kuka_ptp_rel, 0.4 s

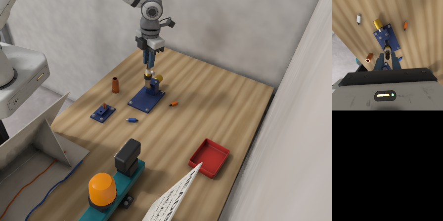R joints -21 33 90 0 57 145, 599 213 190, 0 0 -100, 83 -55 0, 20. Torso joints 498. Base. Camera 873 -671 852, -15 70 -70, 96 28 8

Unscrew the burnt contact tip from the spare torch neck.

PTP_REL {A1 -0.12, A2 -0.20, A3 0.21, A4 -0.33, A5 -0.34, A6 3.17}
GRIP(0.5)
